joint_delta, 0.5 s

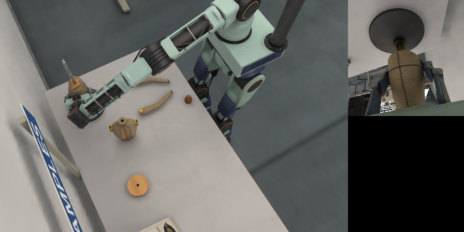R joints -9 93 -23 31 -24 73 116, 671 -168 116, -11 -74 -67, 99 -14 0, 82. Torso joints 455. Base. Camera 644 615 1344, -21 -36 -91, -88 48 1

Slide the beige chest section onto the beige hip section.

R500500500499500500500540 B500500500
